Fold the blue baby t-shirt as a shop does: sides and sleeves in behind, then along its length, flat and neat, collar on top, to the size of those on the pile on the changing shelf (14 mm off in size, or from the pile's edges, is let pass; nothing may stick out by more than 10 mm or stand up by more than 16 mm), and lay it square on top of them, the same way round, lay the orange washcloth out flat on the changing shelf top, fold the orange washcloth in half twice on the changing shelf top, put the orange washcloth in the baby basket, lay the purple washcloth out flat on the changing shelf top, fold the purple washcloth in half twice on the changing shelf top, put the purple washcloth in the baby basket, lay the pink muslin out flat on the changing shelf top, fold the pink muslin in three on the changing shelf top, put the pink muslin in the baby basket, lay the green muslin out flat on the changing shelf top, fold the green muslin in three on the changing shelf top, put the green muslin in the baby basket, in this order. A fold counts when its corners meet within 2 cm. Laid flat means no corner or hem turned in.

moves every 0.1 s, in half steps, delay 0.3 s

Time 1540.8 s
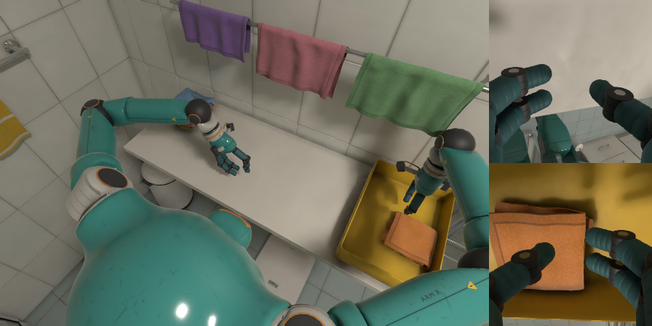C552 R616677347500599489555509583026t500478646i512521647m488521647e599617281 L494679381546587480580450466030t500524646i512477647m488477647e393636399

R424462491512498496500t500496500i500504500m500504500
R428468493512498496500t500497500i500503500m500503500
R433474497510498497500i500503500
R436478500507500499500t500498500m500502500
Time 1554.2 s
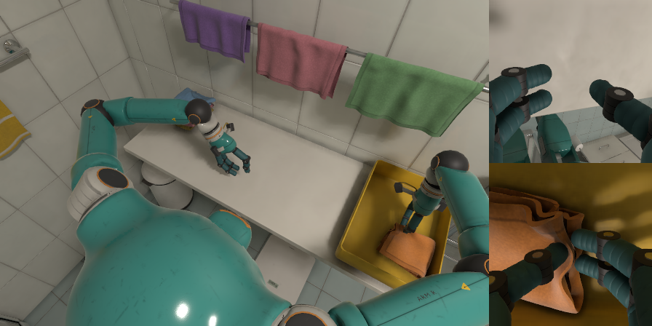C552 R618693337493597476554524580003t500489644i512509645m488510645e599624282 L494679381546587481580450466030t500524646i512477647m488477647e393637399

hold
hold
R501500502m500493498
R502500503t500509496i500494498
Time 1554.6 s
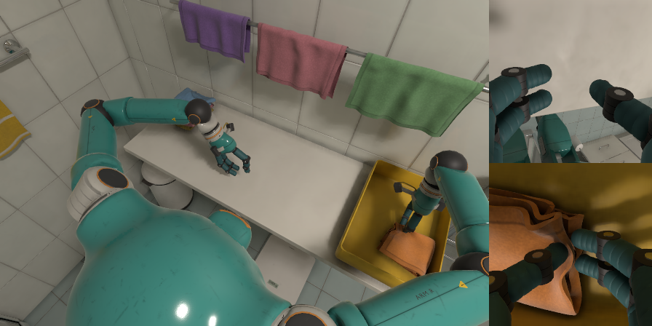C552 R618693338493597476554524580003t500489644i512509645m488510645e599624283 L494679381546587481580450466030t500524645i512477647m488477647e393637399

R502500506t500506498i500497499m500496499
R502498506t500498500i500503500m500502500
Rt500492501i500508501m500507501
R501498504t500494501m500505501
R501496504t500489501i500510501m500509501
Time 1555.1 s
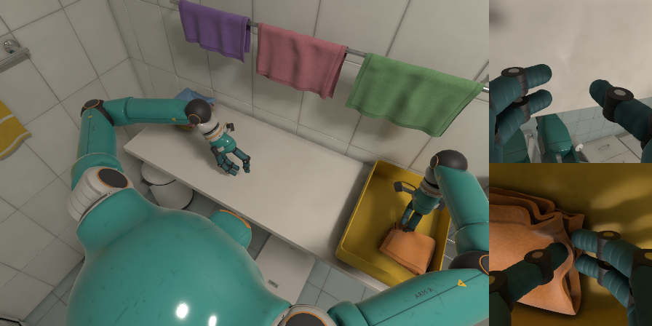C552 R619693339493597476554524580004t500489645i512509645m488511646e598624284 L494679381546587481580450466030t500524646i512477647m488477647e393637399

R500492503t500492500m500506500
R498478501505500496500t500496500i500504500
R497462500511500494500t500499500i500502500m500502500
R497448500512500493500
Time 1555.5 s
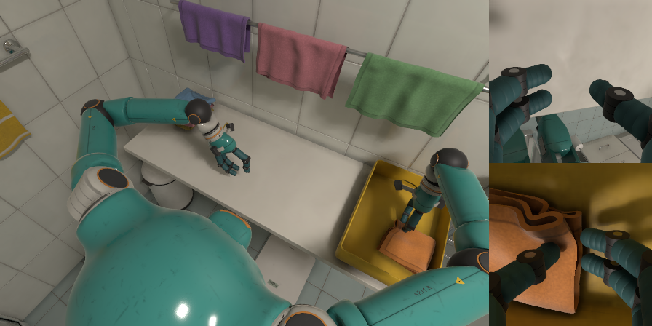C552 R619692339493597476554524580022t500479646i512519646m488519647e598624284 L494679381546587481580450466030t500524646i512477647m488477647e393637399

R494446502512500493500t500497500i500503500m500504500
R485452507509500493500i500503500
R473462508508498491500t500496500i500504500m500504500
R460468511508498491500t500496500i500504500m500504500
